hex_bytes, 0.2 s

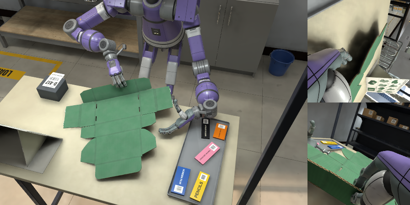R -174 1002 1039, 32 90 -31, 7 -35 -93, 0, tips 16 39 124, 23 51 124, 5 51 124, -13 50 121. L 38 1003 826, -90 -43 8, 41 -77 48, 96, tips 15 36 106, 21 -129 107, 4 -130 108, -12 -131 105. Base. Camera 1916, -1 74 67, 100 2 0

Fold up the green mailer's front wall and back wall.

800800800800800800FFF80080080080B8568288008008008008008007D07398F17D47C67C8000800800800800800800800800800800800800800800800
